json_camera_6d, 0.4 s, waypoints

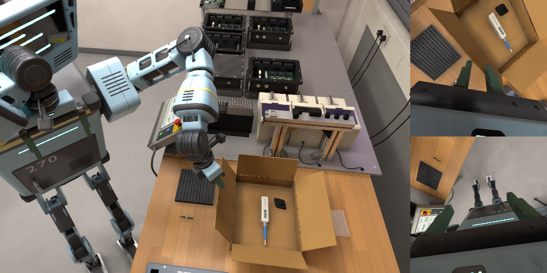R -341 13 725, 0 69 73, -79 45 -43, 110. L 41 145 964, 37 62 70, 50 50 -71, 28. Camera 1851, 0 -69 -73
{"right": {"position": [-0.341, 0.013, 0.725], "rotation": [0.617, 0.575, -0.538, -0.787, 0.446, -0.426], "gripper": 0.110}, "left": {"position": [0.041, 0.145, 0.964], "rotation": [0.783, -0.609, 0.126, 0.503, 0.500, -0.706], "gripper": 0.028}}

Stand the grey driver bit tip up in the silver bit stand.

{"right": {"position": [-0.341, 0.013, 0.725], "rotation": [0.617, 0.575, -0.538, -0.787, 0.446, -0.425], "gripper": 0.110}, "left": {"position": [-0.024, 0.177, 0.979], "rotation": [0.835, -0.528, -0.154, 0.250, 0.615, -0.748], "gripper": 0.028}}
